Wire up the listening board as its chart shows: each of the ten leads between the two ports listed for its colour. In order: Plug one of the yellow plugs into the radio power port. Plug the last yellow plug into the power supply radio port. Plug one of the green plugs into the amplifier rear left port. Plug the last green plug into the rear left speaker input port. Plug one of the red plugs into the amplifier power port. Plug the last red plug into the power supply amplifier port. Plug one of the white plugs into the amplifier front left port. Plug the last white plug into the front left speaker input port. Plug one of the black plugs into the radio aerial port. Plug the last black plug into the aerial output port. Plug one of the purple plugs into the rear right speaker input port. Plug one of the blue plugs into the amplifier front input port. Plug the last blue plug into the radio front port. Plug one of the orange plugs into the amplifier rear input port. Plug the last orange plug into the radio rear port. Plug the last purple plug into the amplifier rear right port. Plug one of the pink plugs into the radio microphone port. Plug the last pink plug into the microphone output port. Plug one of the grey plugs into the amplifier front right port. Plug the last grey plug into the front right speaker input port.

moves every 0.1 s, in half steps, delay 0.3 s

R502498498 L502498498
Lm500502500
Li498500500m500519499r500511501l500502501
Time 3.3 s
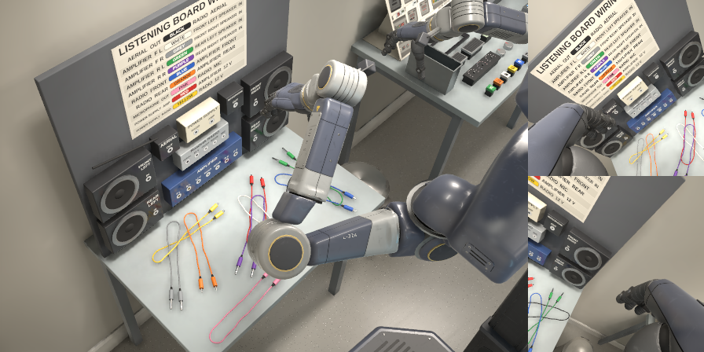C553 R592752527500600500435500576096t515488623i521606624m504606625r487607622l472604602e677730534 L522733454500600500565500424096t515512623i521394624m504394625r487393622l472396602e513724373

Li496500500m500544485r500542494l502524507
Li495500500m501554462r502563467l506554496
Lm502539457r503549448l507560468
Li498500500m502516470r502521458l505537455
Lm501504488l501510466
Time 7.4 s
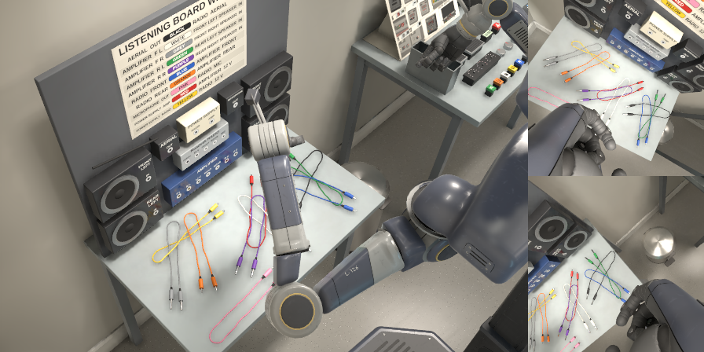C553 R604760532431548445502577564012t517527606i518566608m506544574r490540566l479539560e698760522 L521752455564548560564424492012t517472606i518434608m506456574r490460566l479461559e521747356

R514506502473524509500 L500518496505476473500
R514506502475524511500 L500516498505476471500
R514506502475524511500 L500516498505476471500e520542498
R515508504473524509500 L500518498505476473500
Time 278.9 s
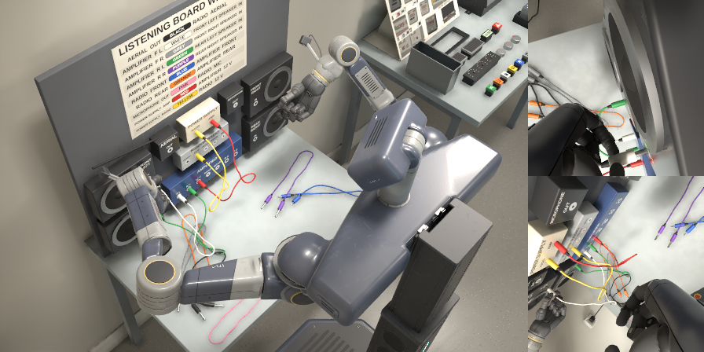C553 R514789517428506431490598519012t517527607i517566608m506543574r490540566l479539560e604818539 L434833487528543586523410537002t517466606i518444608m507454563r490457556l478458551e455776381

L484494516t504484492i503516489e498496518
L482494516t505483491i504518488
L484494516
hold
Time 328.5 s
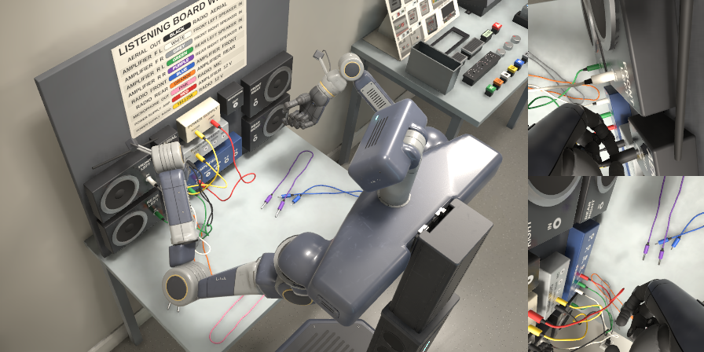C553 R518811533414507449501599511012t517527607i517566608m506543574r490540566l479539560e616829531 L447819504519537591528409531000t517464605i519442608m507456564r490459557l478459552e463822407

L492492503
L497494506
L497498512e496492502
hold
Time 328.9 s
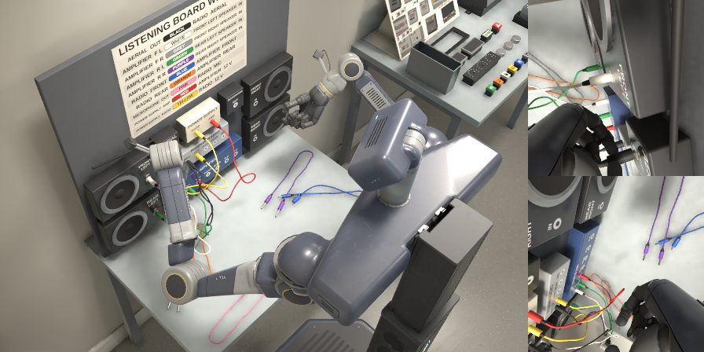C553 R518811533414507449501599511012t517527607i517566608m506543574r490540566l479539560e616829531 L447819505519537591528409531000t515463605i518441609m507455563r490457556l478458551e463821407

L495496511502500502500
L493494509
L493494507
L493494507
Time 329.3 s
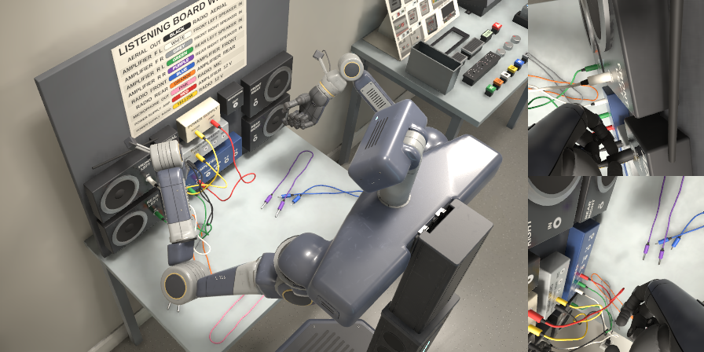C553 R518811533414507449501599512012t517527607i517566608m506543574r490540566l479539560e616829531 L446819505518536591528409531000t516464605i518441608m507455563r490457556l478458551e462820407

L493494507
hold
hold
L497496504
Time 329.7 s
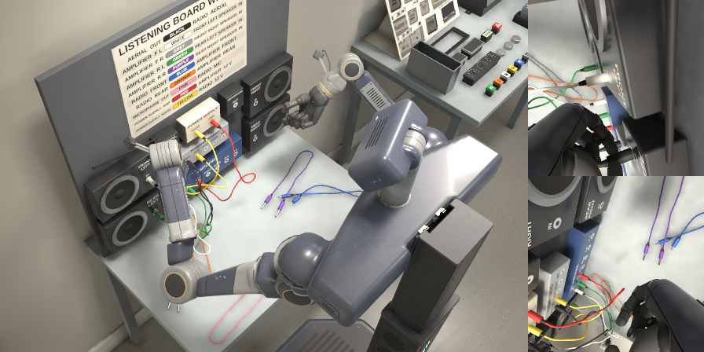C553 R518811533414507449501599511012t517527607i517566608m506543574r490540566l479539560e616829531 L446819506518536591528409531000t516463605i518441608m507455563r490457556l478458551e462820407

L500496500
L504498498
L507498495
L507498495
Lt504486493i503516490
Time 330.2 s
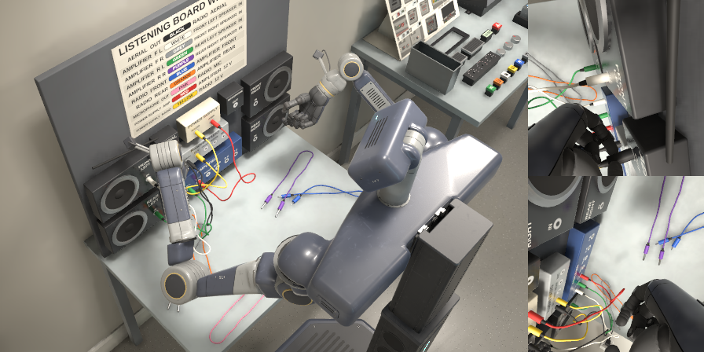C553 R518811534414507450501599511012t517527607i517566608m506543574r490540566l479539560e616829531 L446819505518536592528409530000t516464605i518442608m507455563r490457556l478458551e462820407

L505498495t504485492i504516489
Lt504485491i504517488
R502502498502498502500 Lt502488493i502514491
R503516496510490503500 Lt501496498i501505498
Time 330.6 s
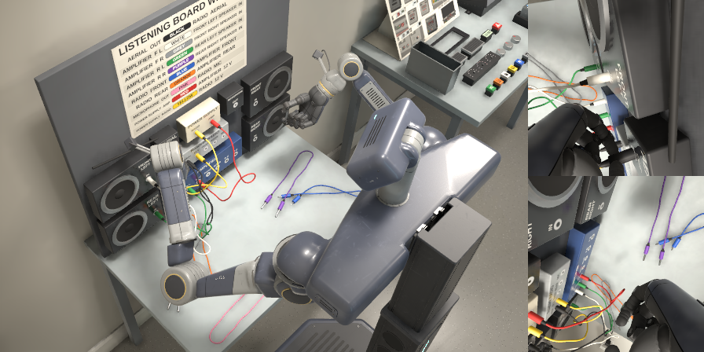C553 R518811534414507450501599511012t517527607i517566608m506543574r490540566l479539560e616829531 L446819505518536592529409530000t517464606i519442609m507455563r490457556l478458551e462821406

R503534494523480505500 Lt499501500i500499500
R503542494529476507500 Lt499502500i499498500
R503542492529476507500 L504496498t499504501i499496500
R503542492529476507500 L503488490t500505501i500496500
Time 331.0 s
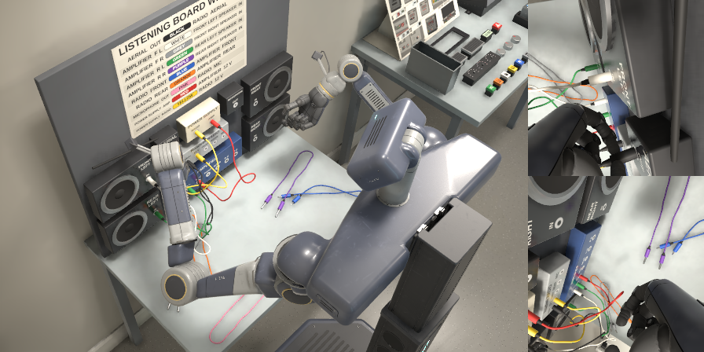C553 R518815533418509444497598520012t517527607i517566608m506543574r490540566l479539560e616831529 L447819505518536592529409530001t518464606i519442609m507455563r490457556l478458551e463821406

R501542494529476507500 L504478479t500506501i499493499m500501505r500502504l501502502
R501542494529476507500 L502468468i499494499m500502507l500501503
R503542494529476505500e507508489 L503464455502500498500t500502499i499497499m500502507r500502507l500502506
R503542494529476505500e509506491 L504476431509502489500t500501499i500500499m500500506r500500504l500500504
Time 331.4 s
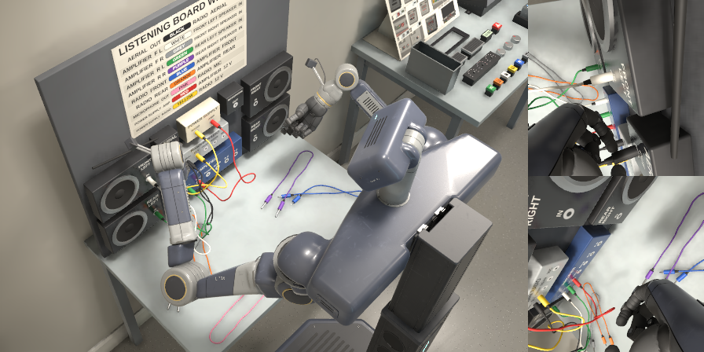C553 R519824531427517433488592537012t517527607i517566608m506543574r490540566l479539560e617834527 L447818504518536592529409530008t518469607i519437609m507455563r490457556l478458551e462821406

R503542492529476507500 L506496413514502480500i500501500r500500504l500500502
R501542492529476507500 L503522409517502476500m500499503l500500502
R501540492529476507500 L502544415519502476500r500500502
R501542494529476507500 L501560421519504476500r500500502
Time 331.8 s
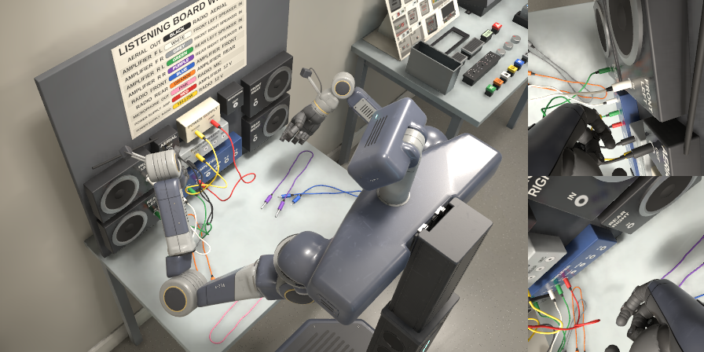C553 R520834530440529426476582552012t517527607i517566608m506543574r490540566l479539560e618837524 L448812492520531593524406526012t518472606i518433607m507457572r490459563l478460557e462822400

R503542494529478507500 L501566427517504476500r500501501l501500501e569568451
R503542494529478507500 L500570432517502478500l501501501e572558459
R503540494529476507500 L500572436517502478500
R501540494529476507500 L501574437517502476500
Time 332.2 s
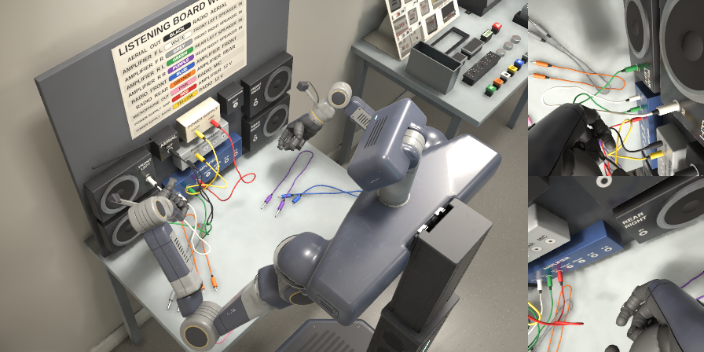C553 R520845529453545424459565564012t517527607i517566608m506543574r490540566l479539560e619841519 L448824472526511596504401510013t518472606i518433608m507456574r490459566l478460559e478841385

R501542494529476507500e507508489 L501578439517504476500
R501542494529476505500 L501582443517504478500
R503542494529476505500 L500582450515502478500
R503540494527476507500 L500582466515502478500
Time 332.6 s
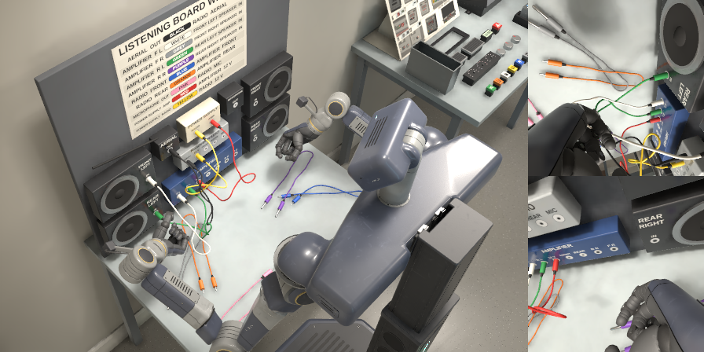C553 R521853528462557427446550567012t517527607i517566608m506543574r490540566l479539560e620843517 L448837460528495596489401498013t518472606i518433608m507456574r490460566l479461559e490850381

R503542494527476507500 L502578480514502480500
R501542494529476507500 L503546492507502489500
R501540494529476507500 L502514498502500496500
R503540494529478507500 L500500500
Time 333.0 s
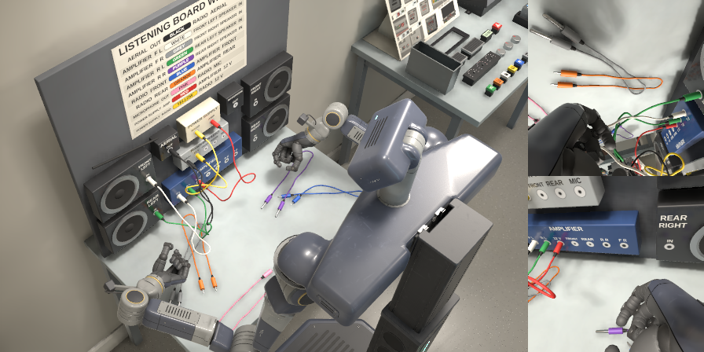C553 R522863527473570434431534564012t517527607i517566608m506543574r490540566l479539560e622845513 L448855451528478593472405486013t518472606i518433608m507456574r490460566l479461559e501855381

R503542494529476507500e510508481
R501540494529476507500e510506483
R501542494527476507500e508508481
R503546494525480507500e507510477
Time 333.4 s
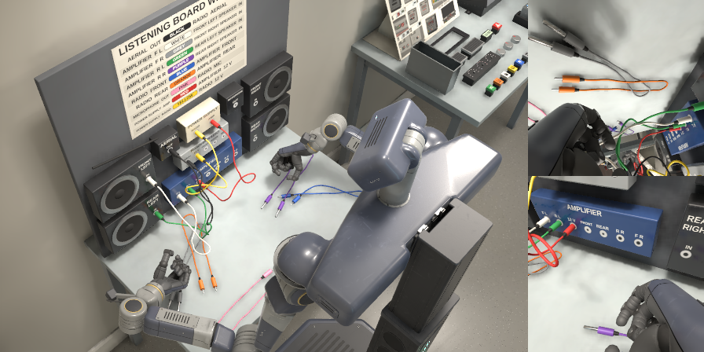C553 R522875526481583448417514555012t517527607i517566608m506543574r490540566l479539560e623848508 L448859450527474593468407483013t518472606i518433608m507456574r490460566l479461559e502856381

R503546494521484506500
R502530496512490503500
hold
hold
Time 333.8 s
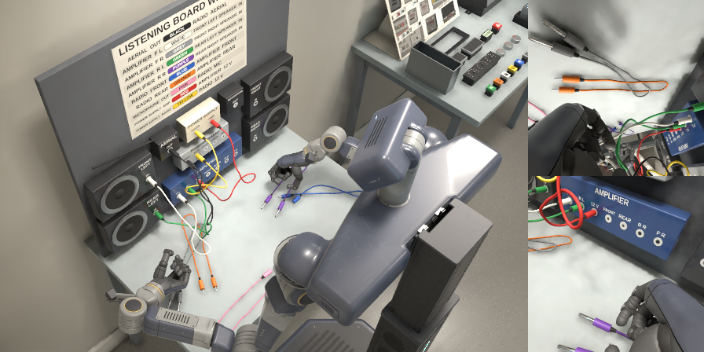C553 R522885526483591462409501542012t517527607i517566608m506543574r490540566l479539560e625850503 L448859450527475593468406484013t518472606i518433608m507456574r490460566l479461559e502856381

hold
hold
hold
R504498500 L502498502
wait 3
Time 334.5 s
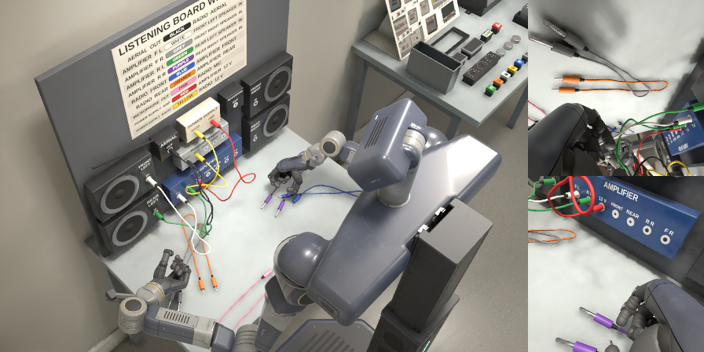C553 R522886525484592463409500541012t517527607i517566608m506543574r490540566l479539560e625851502 L448859450527475593469406484013t518472606i518433608m507456574r490460566l479461559e502856381

R500518484502500500500
R498538468504500500500
R498542468506500497500
R499536478
R501530488
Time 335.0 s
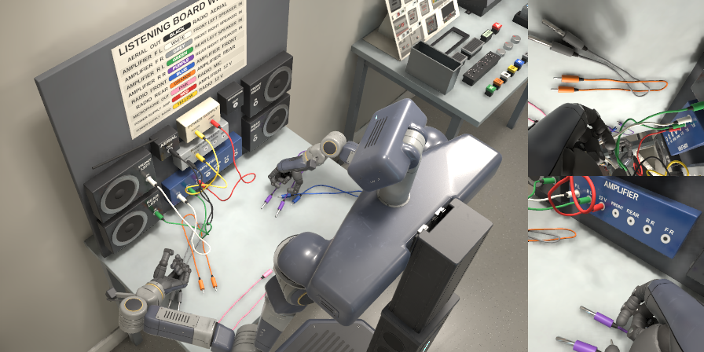C553 R522888524484592464409500541012t517527607i517566608m506543574r490540566l479539560e625851501 L448859450527475593469406484013t518472606i518433608m507456574r490460566l479461559e502856381

R501526494502500500500
R502520498
R502514498
hold
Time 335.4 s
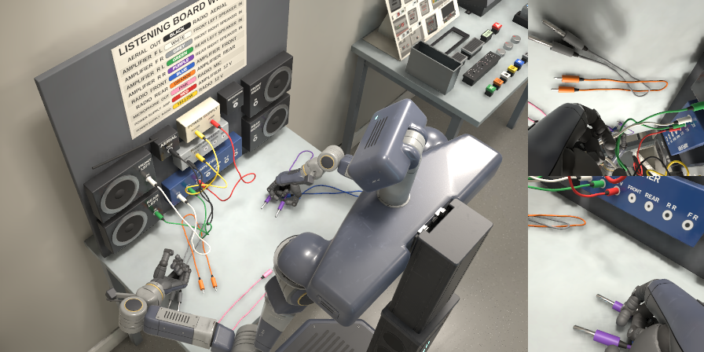C553 R522896519485593466409500541012t517527607i517566608m506543574r490540566l479539560e624854495 L448859450527475593468406484013t518472606i518433608m507456574r490460566l479461559e502856381

R502500500
hold
hold
hold
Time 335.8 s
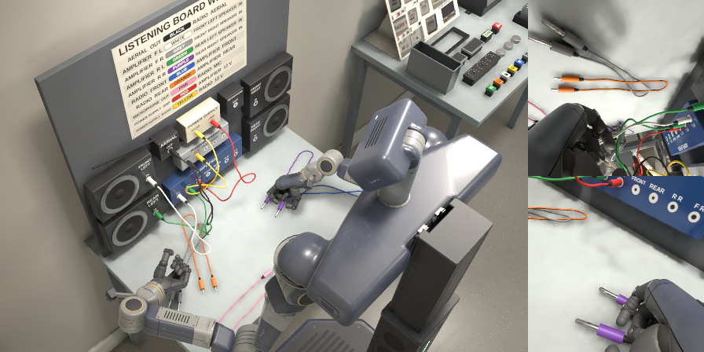C553 R522900519485593467409500541012t517527607i517566608m506543574r490540566l479539560e624854493 L448859450527475593469406484013t518472606i518433608m507456574r490460566l479461559e502856381

hold
Rt500502500i500498500
Rt500505500i501494500
hold
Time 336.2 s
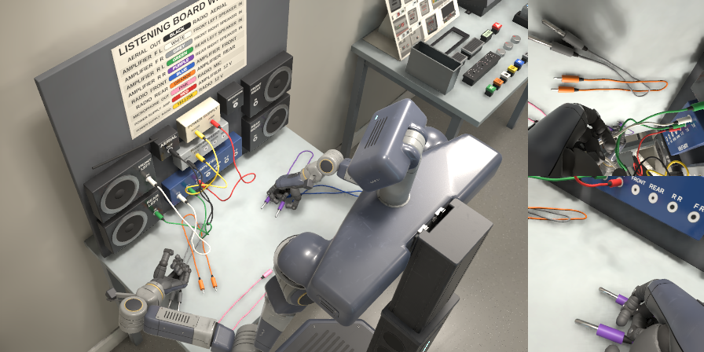C553 R522900519485593467409500541012t517527607i517566608m506543574r490540566l479539560e624854494 L448859450527475593469406484013t518472606i518433608m507456574r490460566l479461559e502856381

Ri501494500
Rt500502500i501494500
Ri500494500
Ri500498499
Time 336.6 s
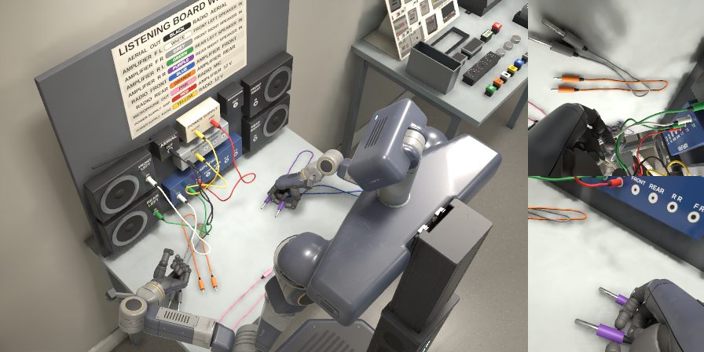C553 R522899519485593467409500541005t518532607i518561608m506543574r490540566l479539560e624854494 L448859450527475593469406484013t518472606i518433608m507456574r490460566l479461559e502856381

Rt501507496i502492495m500500499r500500499l500500499
Rt502515492i503486491m500500497r500500497l500500497
Rt502518490i503482489
Rm500500497r500500497l501500497
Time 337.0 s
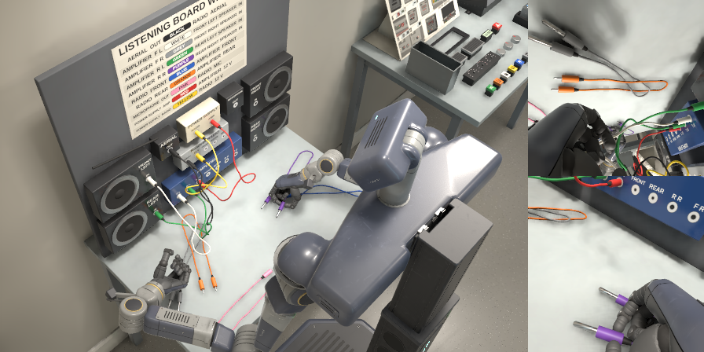C553 R522899519485593467409500541003t517532607i518557609m506543574r490540566l479539560e624854494 L448859450527475593469406484013t518472606i518433608m507456574r490460566l479461559e502856381

Rm500500497r500500497
Ri503483488m500500497r500500497l500500498
Rm500500497r500500497l500500498
hold
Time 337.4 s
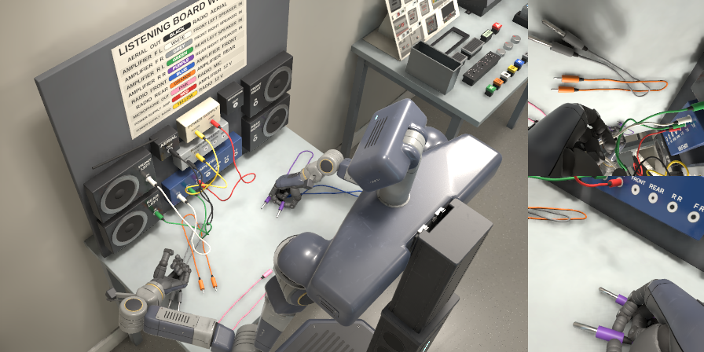C553 R522899519485593467409500541001t518534606i519555608m506544571r490540563l479539557e624854494 L448859450527475593469406484013t518472606i518433608m507456574r490460566l479461559e502856381

Rm500500497r500501497l500501498
hold
Rm500500497l500501498
Rm500501498r499501499
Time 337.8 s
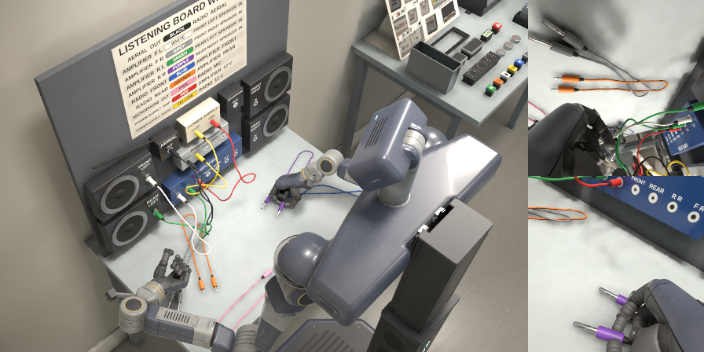C553 R522899519485593467409500541000t518534607i519555608m506544567r491540559l479540554e624854493 L448859450527475593469406484013t518472606i518433608m507456574r490460566l479461559e502856381

hold
hold
R502484500m500501499r500501499l500501499
R502468500498502500500
R502464502494510499500
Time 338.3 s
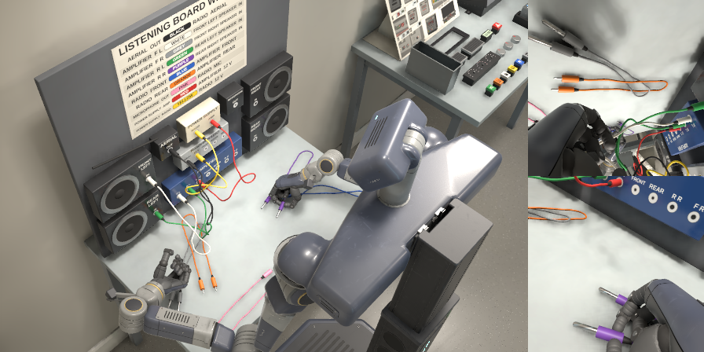C553 R522899519485593467409500541001t518534607i519555608m506545563r490541557l478541552e624854494 L448859450527475593469406484013t518472606i518433608m507456574r490460566l479461559e502856381

R502468504490520497500
R501474506485528496500
R501478508481530494500
R501480510481530494500
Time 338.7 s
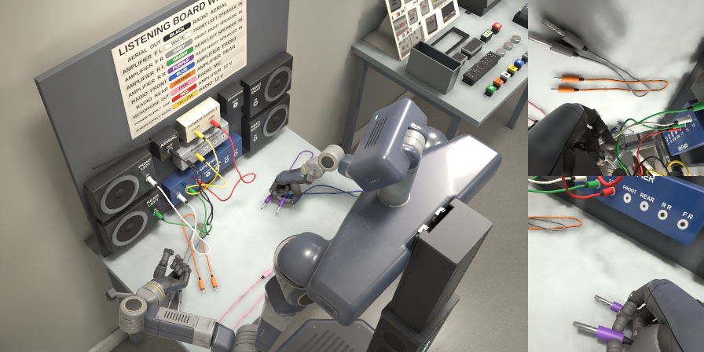C553 R522894520484592465411502546001t518534607i519556608m506545562r490542556l478542551e624854494 L448859450527475593469406484013t518472606i518433608m507456574r490460566l479461559e502856381

R501482512483532494500
R504484514483532494500e490502501
R504484514481532494500
R502484514481532496500
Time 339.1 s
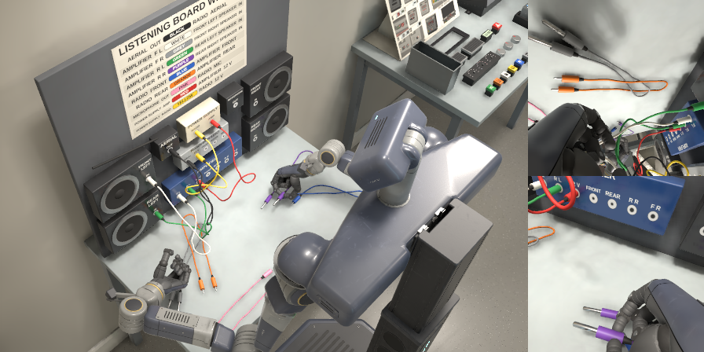C553 R522888522478587456426514566001t517534607i519556608m506545562r490542556l478542551e621856491 L448859450527475593469406484013t518472606i518433608m507456574r490460566l479461559e502856381

R502486516483532496500
R502486516483530494500
R500488516481530494500
R500488518481532494500
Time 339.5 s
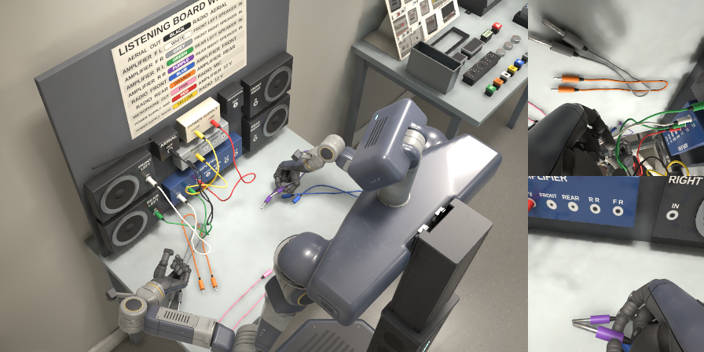C553 R522885524471582451443526578001t517534607i519556608m506545562r490542556l478542551e619857492 L448859450527475593469406484013t518472606i518433608m507456574r490460566l479461559e502856381

R502488518483532494500
R502488518483532494500
R502490516483532496500e493494523
R500490516482532498500
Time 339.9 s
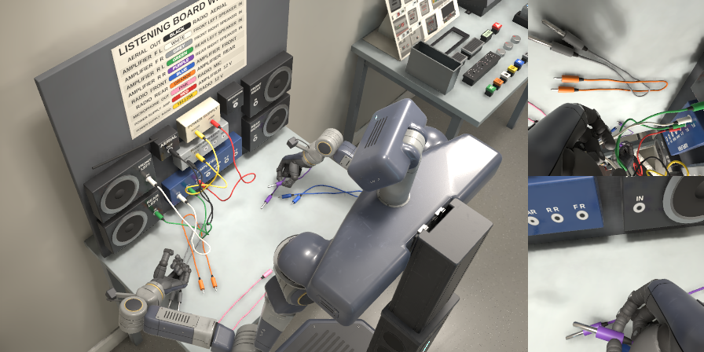C553 R521882528463577448464539585001t517534607i519556608m506545562r490542556l478542551e616856494 L448859450527475593468406484013t518472606i518433608m507456574r490460566l479461559e502856381

R500490518482532500500
R500490518482530500500
R500492518480530502500
R500492518480532504500
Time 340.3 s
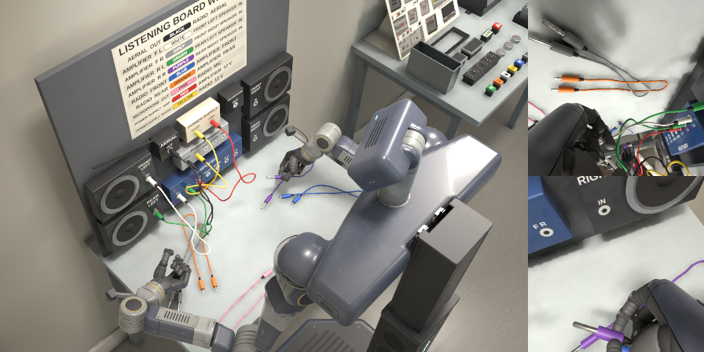C553 R521880532452571449486551585001t517534607i519556608m506545562r490542556l478542551e615856498 L448859450527475593469406484013t518472606i518433608m507456574r490460566l479461559e502856381

R500490518482532504500
R500490518482532502500
R500492518482532502500
R498494518482532504500
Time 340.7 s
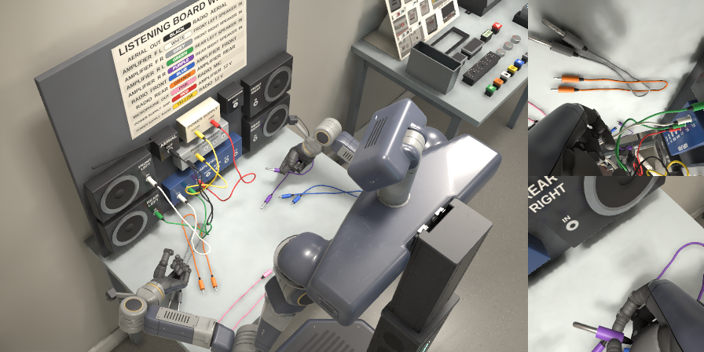C553 R520878537437562453507565576001t517534607i519556608m506545562r490542556l478542551e612856499 L448859450527475593469406484013t518472606i518433608m507456574r490460566l479461559e502856381

R496492519480530504500e495494513
R496492519480530504500e496492515
R496494519482532502500e493496511
R494494517482532502500
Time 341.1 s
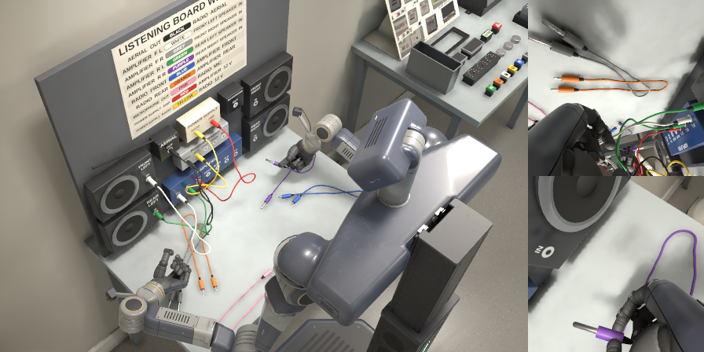C553 R519876541427555460520574565001t517534607i519556608m506545562r490542556l478542551e611856500 L448859450527475593469406484013t518472606i518433608m507456574r490460566l479461559e502856381

R494494519482532504500
R492494521482530504500
R487496524484526504500
R476500533490516501500
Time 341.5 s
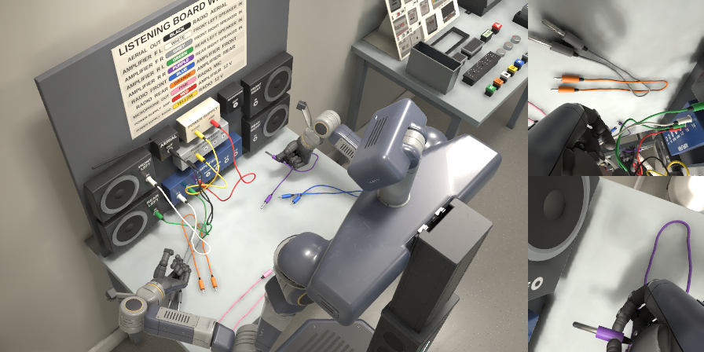C553 R517875546417549472532582547001t517534607i519556608m506545562r490542556l478542551e609855502 L448859450527475593468406484013t518472606i518433608m507456574r490460566l479461559e502856381

R468504538
R479502527
hold
hold
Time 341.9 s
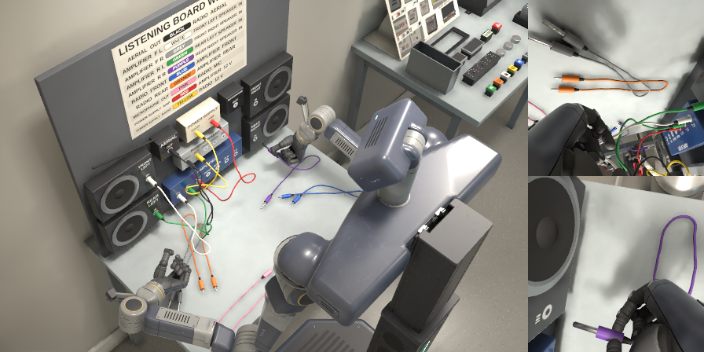C553 R512874553413545481537587533001t517534607i519556608m506545562r490542556l478542551e606853506 L448859450527475593469406484013t518472606i518433608m507456574r490460566l479461559e502856381

hold
hold
hold
R500500498
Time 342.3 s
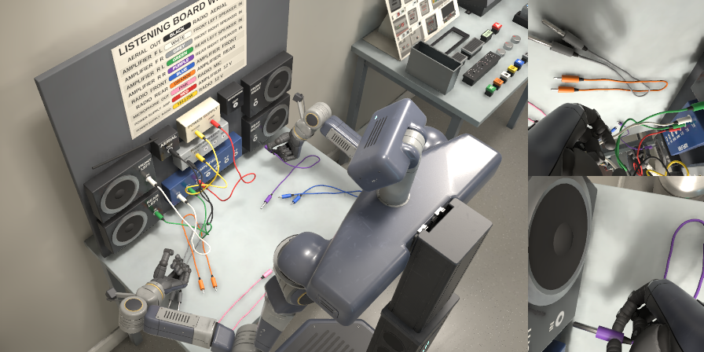C553 R510875555413545480537587533001t517534607i519556608m506545562r490542556l478542551e604851510 L448859450527475593469406484013t518472606i518433608m507456574r490460566l479461559e502856381

hold
R502500498
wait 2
R500500502489500509500
R498500504478498521500
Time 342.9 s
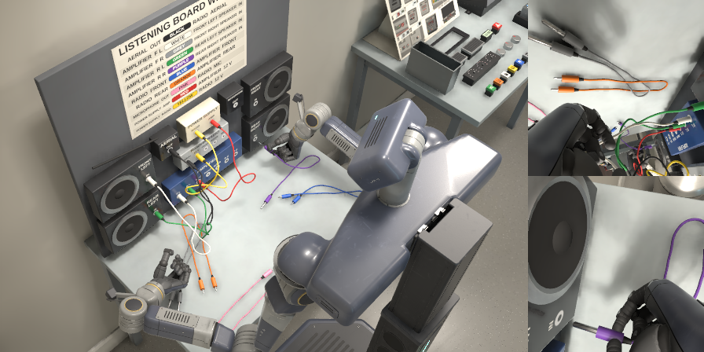C553 R510875555413545480537587533001t517534607i519556608m506545562r490542556l478542551e604851510 L448859450527475593469406484013t518472606i518433608m507456574r490460566l479461559e502856381

R498502504475498523500e504498502
R500500504475498523500t502518489i503482488r500501500
R500498504475498523500
R498500504475498523500
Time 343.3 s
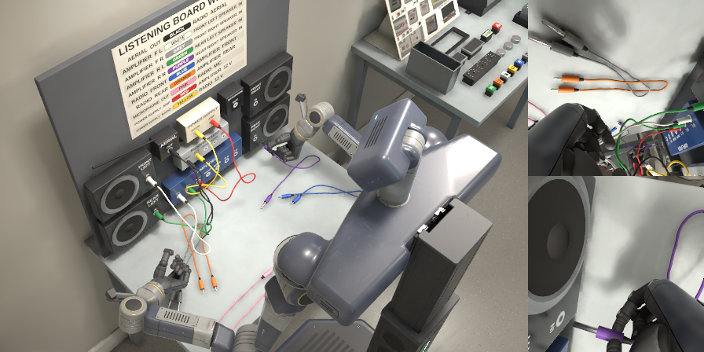C553 R509875555409534475529593524001t517534607i519556608m506545562r490542556l478542551e604851509 L448859450527475593469406484013t518472606i518433608m507456574r490460566l479461559e502856381

R498502504475498523500
R498500504476498521500
R497498504486498514500
R495498507
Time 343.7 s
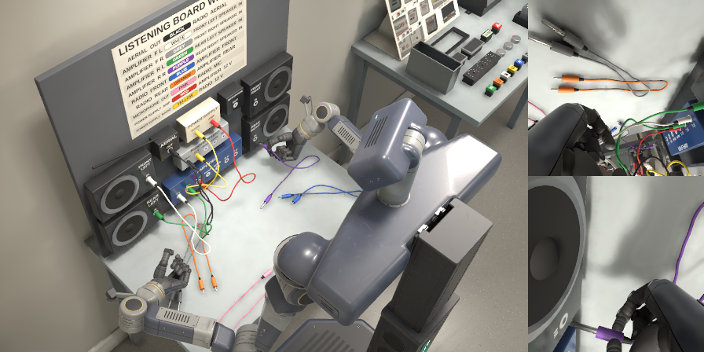C553 R509874556406513470512599505001t517534607i519556609m506545562r490543556l478542551e604851510 L448859450527475593469406484013t518472606i518433608m507456574r490460566l479461559e502856381

R491498509
R489498509
R485500512
R484500518
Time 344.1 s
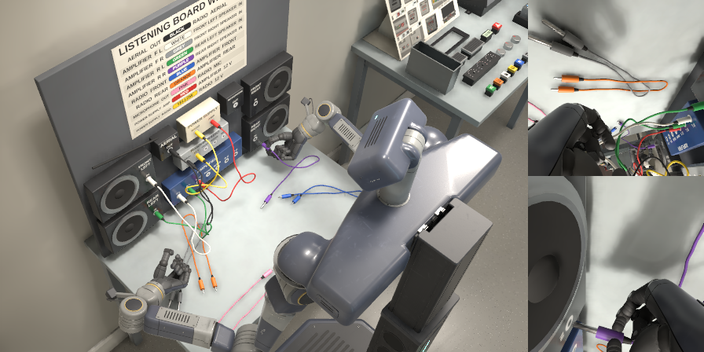C553 R507874558405502468503600496001t517534607i519556609m506545562r490543556l478542551e602850511 L448859450527475593469406484013t518472606i518433608m507456574r490460566l479461559e502856381

R484498518
R486496518
R486496516
R488494518
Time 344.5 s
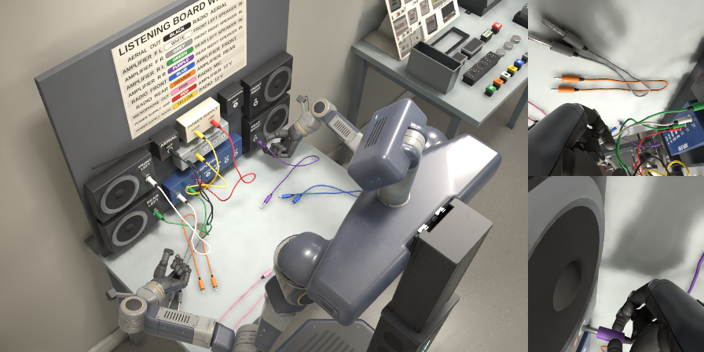C553 R504874560406502467504600496001t516534606i519556609m506545562r490543556l478542551e600848514 L448859450527475593469406484013t518472606i518433608m507456574r490460566l479461559e502856381

R486494520
R486494520
R486494520
R488492518
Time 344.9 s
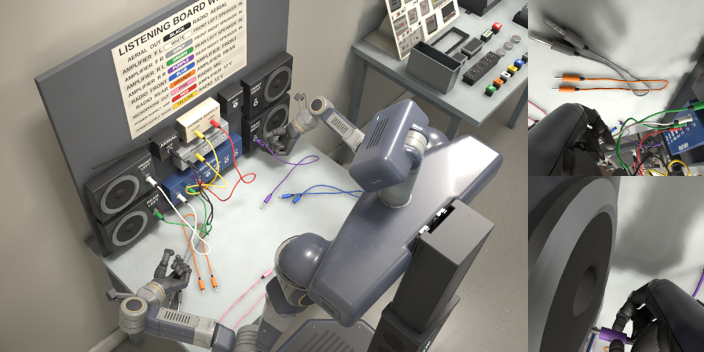C553 R503874562406503467504600496001t514535606i519556609m506545562r490543556l478542551e597846517 L448858450527475593469406484013t518472606i518433608m507456574r490460566l479461559e502856381

hold
hold
hold
R494494515
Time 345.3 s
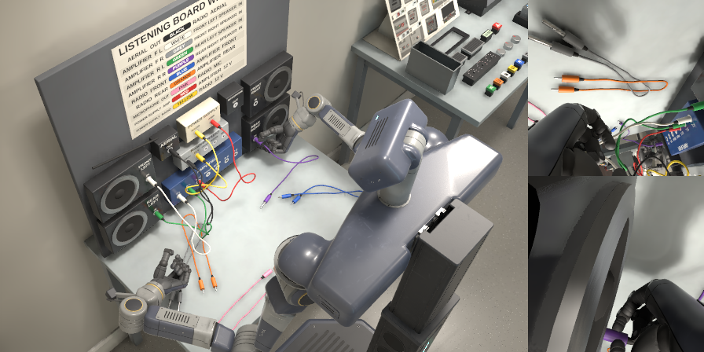C553 R501874564406503467504600496001t514535606i519556609m506545562r490543556l478542551e595844519 L448858450527475593469406484013t518472606i518433608m507456574r490460566l479461559e502856381

R492494517
R492490519
R494488519
R496488521
R497488523502502502500
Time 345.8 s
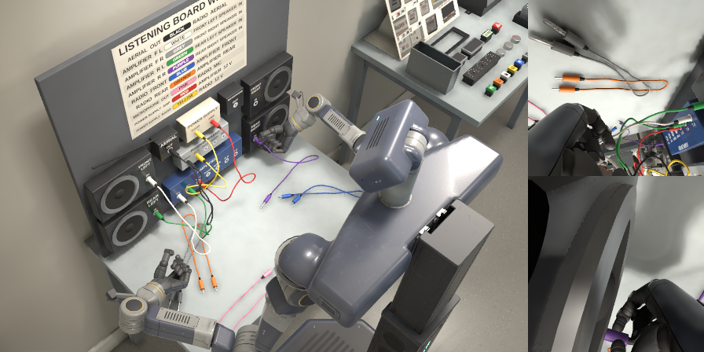C553 R500874564406503467505600495000t513535605i519556609m506545562r490543556l478542551e595843520 L448858450527475593469406484013t518472606i518433608m507456574r490460566l479461559e502856381

Ri504480486
R498490516
R493492513
R491492507
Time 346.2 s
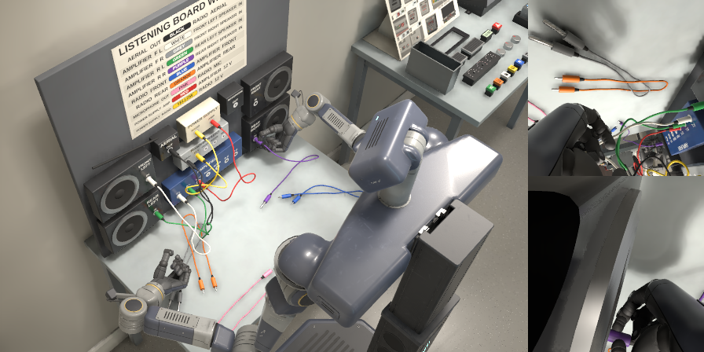C553 R500874565406503467505600495000t513536605i519557610m506545562r490543556l478542551e595843520 L448859450527475593469407484013t518472606i518433608m507456574r490460566l479461559e502856381

R491492507500502502500
hold
R493492511
R495494513502500502500
